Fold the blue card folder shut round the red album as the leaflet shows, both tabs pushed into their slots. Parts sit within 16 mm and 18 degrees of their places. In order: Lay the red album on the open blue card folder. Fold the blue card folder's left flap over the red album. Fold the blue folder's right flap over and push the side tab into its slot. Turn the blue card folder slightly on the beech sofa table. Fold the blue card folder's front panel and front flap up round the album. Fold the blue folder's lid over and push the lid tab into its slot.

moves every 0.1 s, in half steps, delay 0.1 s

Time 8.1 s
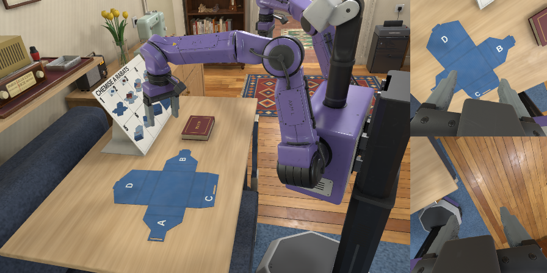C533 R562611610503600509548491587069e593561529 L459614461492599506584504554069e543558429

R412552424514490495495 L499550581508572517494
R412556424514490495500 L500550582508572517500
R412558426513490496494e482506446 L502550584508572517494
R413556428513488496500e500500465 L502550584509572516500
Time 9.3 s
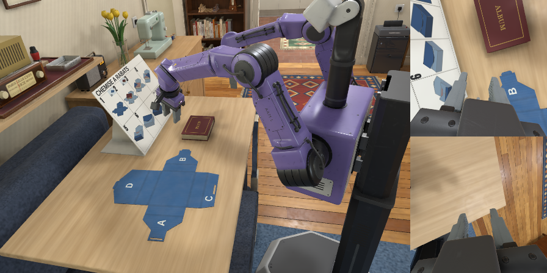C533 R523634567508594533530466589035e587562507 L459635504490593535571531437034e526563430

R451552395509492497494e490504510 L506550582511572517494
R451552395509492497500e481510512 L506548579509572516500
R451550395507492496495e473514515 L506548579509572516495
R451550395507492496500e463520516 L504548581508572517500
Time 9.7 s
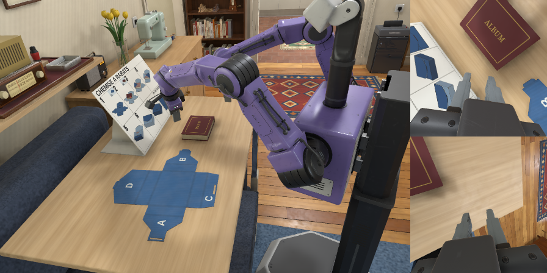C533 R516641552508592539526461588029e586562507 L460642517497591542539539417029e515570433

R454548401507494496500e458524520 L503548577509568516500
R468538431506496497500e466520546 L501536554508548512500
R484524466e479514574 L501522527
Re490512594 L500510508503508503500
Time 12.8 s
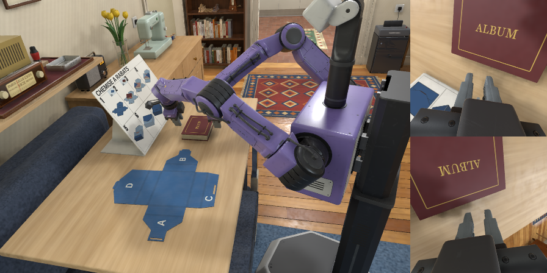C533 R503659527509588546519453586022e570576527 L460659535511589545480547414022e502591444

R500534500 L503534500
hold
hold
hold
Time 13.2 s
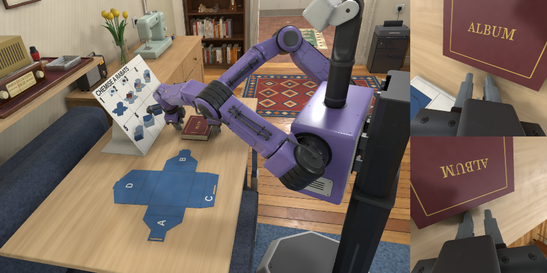C533 R502664527508589546519453586022e567578528 L461664535511589545480547414022e501592444

R499508499
hold
hold
R491508503 L510508499500498500500
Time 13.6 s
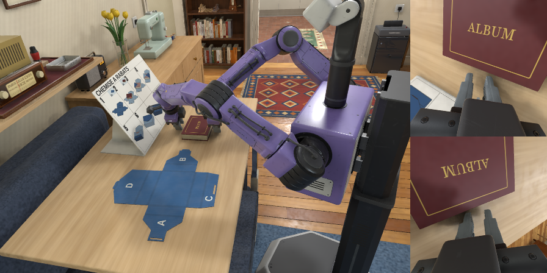C533 R502664527508589546519454586022e567578528 L461664535511589545480547414022e501592444

R484508504 L519508496
R480508505 L523508495
R480510505 L520508495
R483510505 L516506496
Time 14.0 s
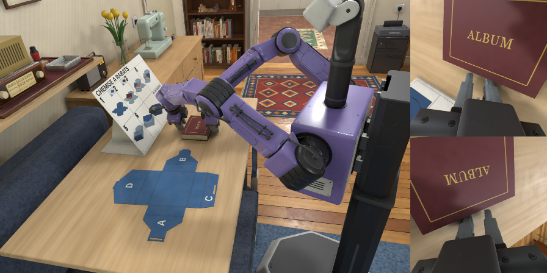C533 R500664527509589546519454586022e566579527 L464664535511589545481546413022e502590444

R487508504 L513506496
R491498503 L510498499
R493488504 L510490499
R493476504501500501500 L511480500
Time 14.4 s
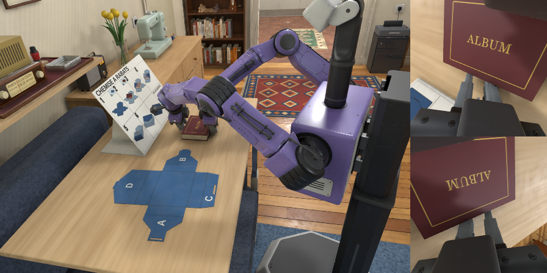C533 R498664527509589545519454587022e565580527 L464663534510588546481547414022e502588443

R494470503 L513474499
R494470503 L513474499
R493474504 L510476499
R493484504 L511486500
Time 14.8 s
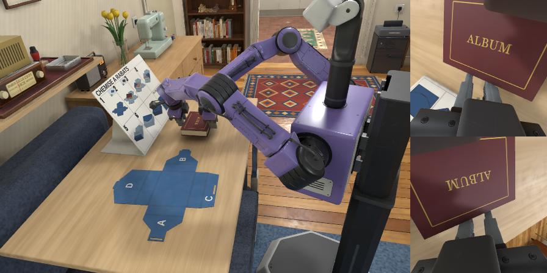C533 R498659527509589545518454587022e566579527 L464658534509588546481547414022e503586442

hold
hold
hold
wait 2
B500500502
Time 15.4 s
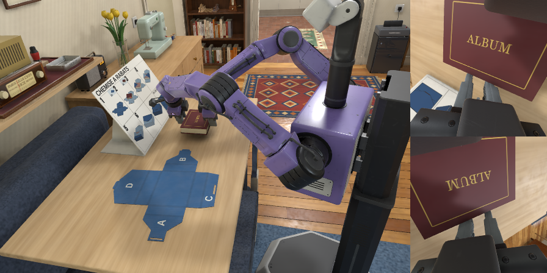C533 R498656528510589545518454587022e567578526 L464656534509588546481547414022e504585442

B500500505
B500500508
B500500510
B500500512
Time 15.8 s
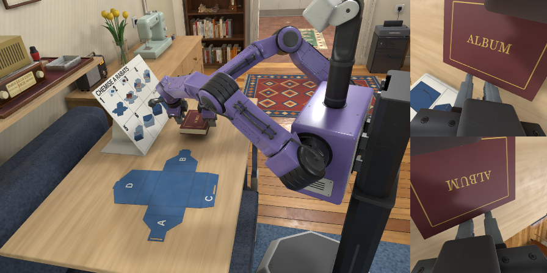C533 R497656526509589546517454587022e566578526 L463656533508588546482547413022e504585440

B500500514
B500500515
B500500516
B500500516
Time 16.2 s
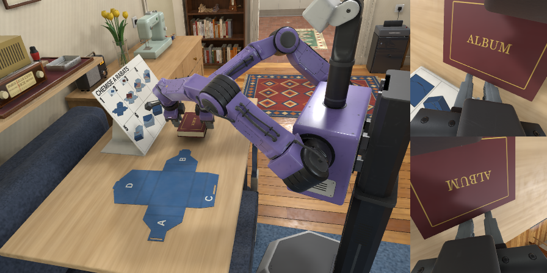C533 R494656522507589546514454587022e563578524 L460656527507588546486547413022e505585437

B500500517
B500500517
B500500517
B500500516
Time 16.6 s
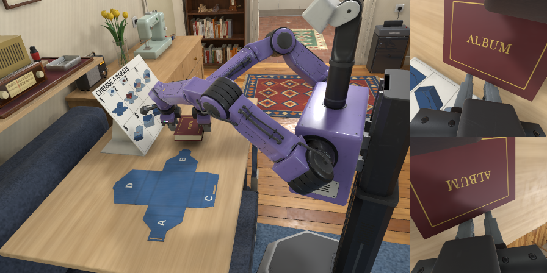C533 R491656517505589546509453588022e560578522 L456656520504588546490547412022e505585432

B500500515
B500500513
B500500511
B500500509
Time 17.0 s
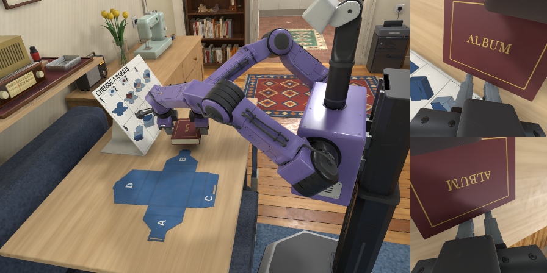C533 R488656512503589546506453588022e557578520 L454656513502588547494547412022e506585427

B500500507
B500500505
hold
B500500501
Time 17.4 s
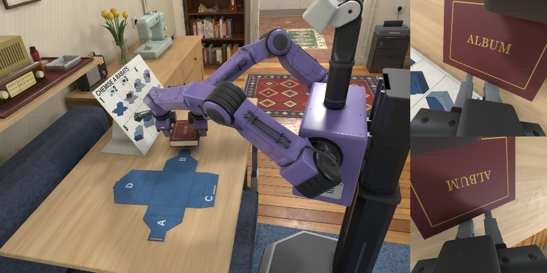C533 R487656509502589547504453588022e555578519 L452656510501588547496547412022e507585425

B500500503
B500500506
B500500508
B500500510
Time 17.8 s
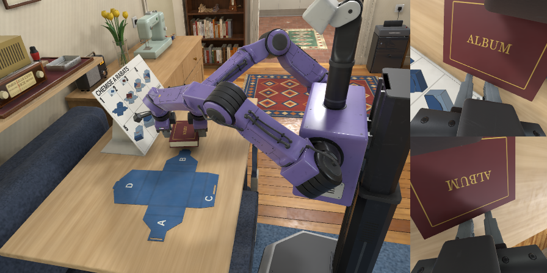C533 R486656508501589546503454589022e554578519 L452656509501589547497547412022e507585424

B500500513
B500500515
B500500516
B500500516
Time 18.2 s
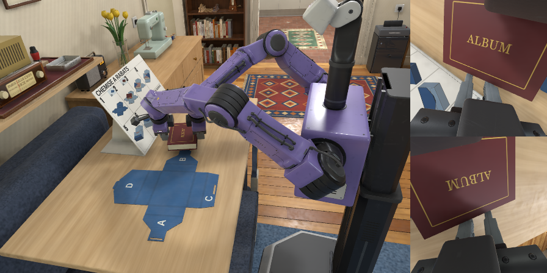C533 R484656504500589546499454589022e552578517 L450656503499588547500547411022e508585421

B500500517
B500500517
B500500516
B500500515
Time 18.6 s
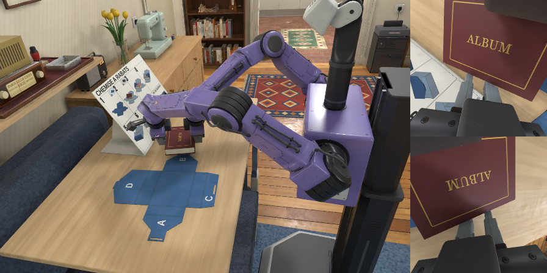C533 R482656498497589546495453588022e549578515 L447656495497588546504547412022e510585416

B500500514
B500500513
B500500511
B500500509
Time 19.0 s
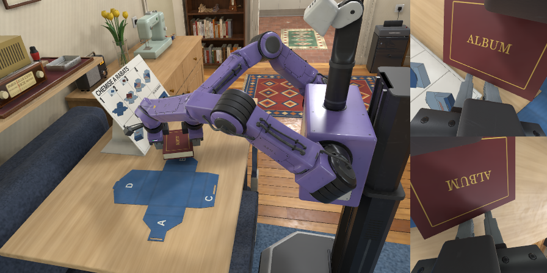C533 R480656493495589546491453588022e546578512 L446656489495588546508547412022e512585413

B500500506
hold
B500500501
B500500502
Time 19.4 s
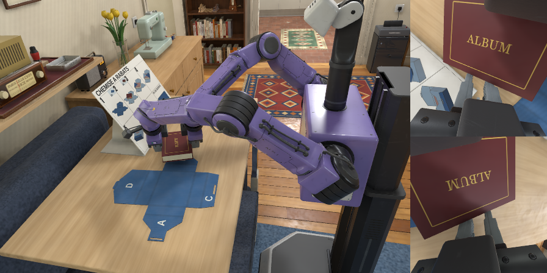C533 R479656490494588546490453588022e545578511 L445656486494588546510547412022e512585411

L511508503502502496500 B500500505
B500500508
B500500510
B500500512
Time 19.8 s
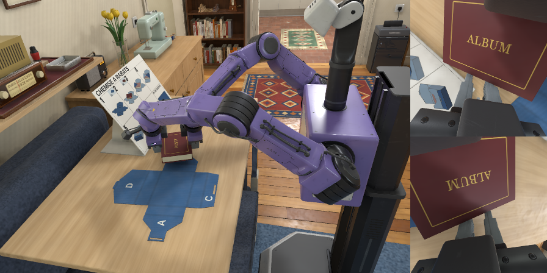C533 R479656489494588546488453588022e544578511 L444656484493588546511547412022e513585410

B500500514
B500500515
B500500516
B500500517
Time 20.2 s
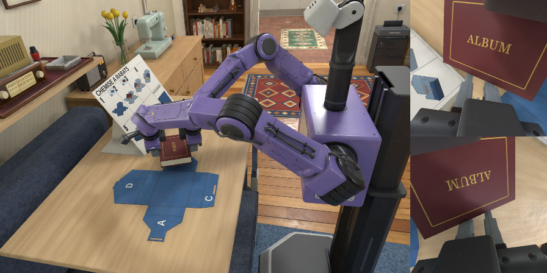C533 R477656484492588546485453587022e542578508 L443656477491588546515547413022e514585406

B500500517
B500500516
B500500516
B500500515
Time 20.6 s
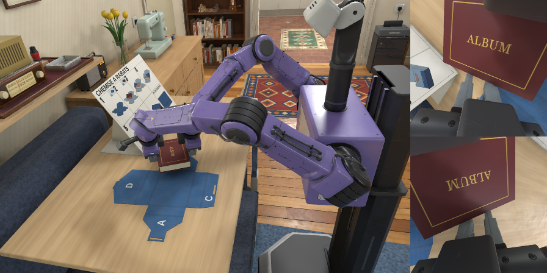C533 R476656478490588546481453586022e539578505 L442656470489588546518547414022e517585402

B500500513
B500500511
B501500509
B501500507
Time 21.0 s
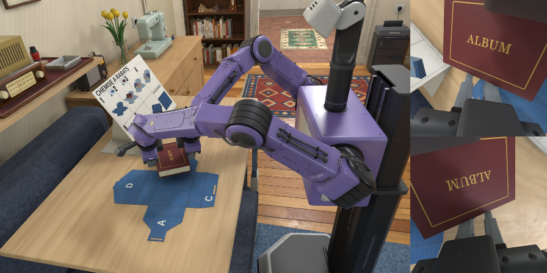C533 R475656473488588545477453585022e537578503 L441656463487588545522547415022e519585398

hold
B499500502
B499500502
B500500504
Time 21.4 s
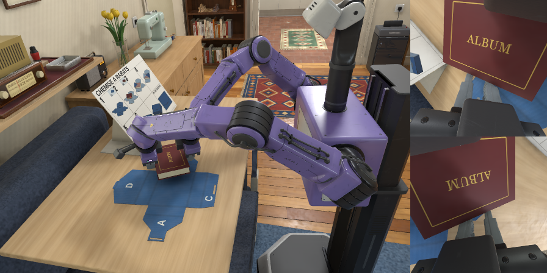C533 R474656471487588545476453585022e536578502 L441656461487588545524547415022e520585397

B500500507
B500500510
B500500512
B500500514
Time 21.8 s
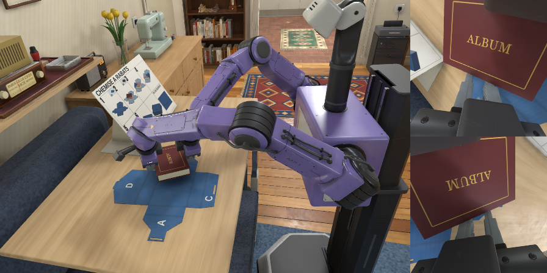C533 R474656468486588545474453585022e535578500 L441656458486588545525547415022e521585396

B500500515
B500500516
B500500517
B500500517
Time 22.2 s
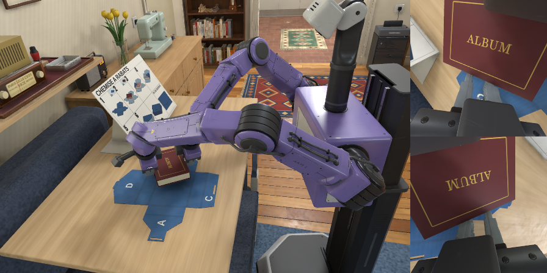C533 R474656463484588544471453583022e533578497 L441656451484588544529547417022e523585392

B500500516
B500500515
B500500514
B500500512
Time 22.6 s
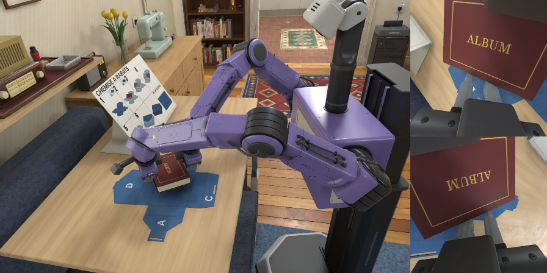C533 R473656456482588543467453582022e531578494 L441656443482588543533547418022e526585388

B500500510
B500500507
B500500504
hold
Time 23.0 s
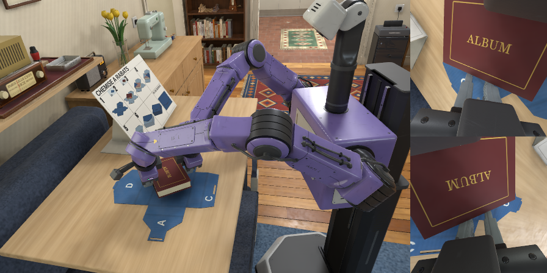C533 R473656452481588543464453581022e530578492 L442656438480588543535547419022e528585386

hold
hold
Le496506487
Le493516469
Le487526454
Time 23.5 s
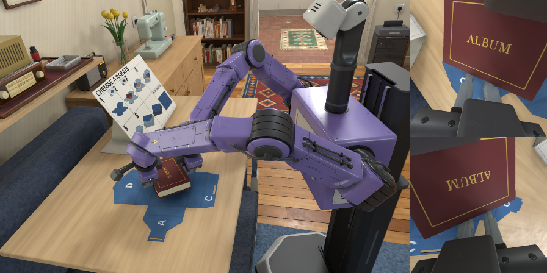C533 R473656452481588543464453581022e529578492 L442656438480588543536547419022e528586386

Le486534447
Le485538446
Le485544449
Le485548451
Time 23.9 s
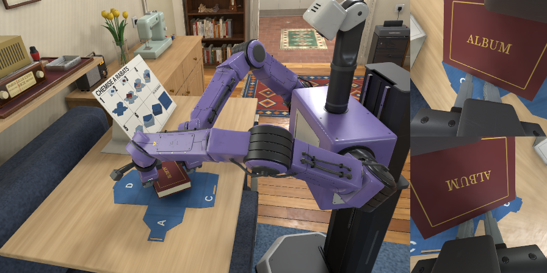C533 R473656452481588543464453581022e530578492 L442656438480589542536547419022e526590378

Le485554454
Le484558460
Le486562464
Le485566470
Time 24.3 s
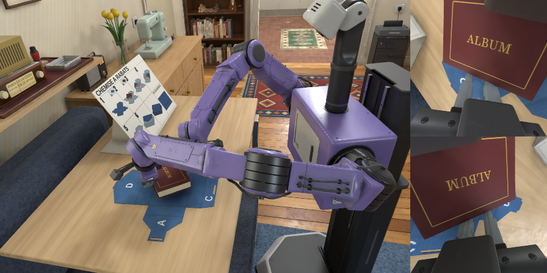C533 R473656452481588543464453581022e529578492 L442656438481589542536546419022e523599370

Le487568474
Le487570480
R489502500497494503500 L513506505503496497500e492558480
R480500502497484506500 L521506502503486494500e502532476
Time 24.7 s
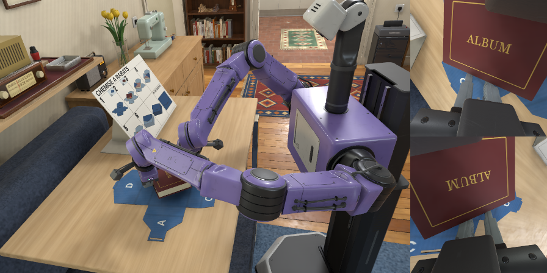C533 R473656452481588543464453581022e530578492 L442656438481589542536546419022e521610366

R476498506497472506500 L528506498504476493500e511508468
R474498510497464506500 L534506495504468493500
R473500512497458506500 L537508496506464495500
R470502512497456506500 L538510494504462496500
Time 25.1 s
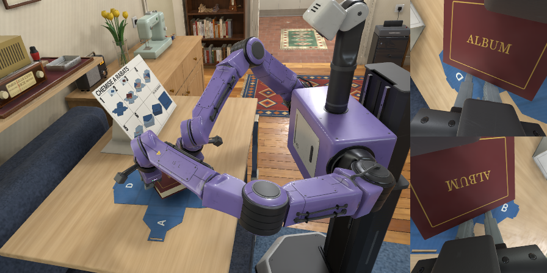C533 R472656453476588540455453576022e529576496 L442656435476589540545546424022e522613361

R469502510496454504500 L538512494503460494500
R469502507496454504500e490502559 L540510496503460494500
R470502506494456505500e487506559 L540510498503460494500
R470504503496456507500e488510558 L541510500503460494500
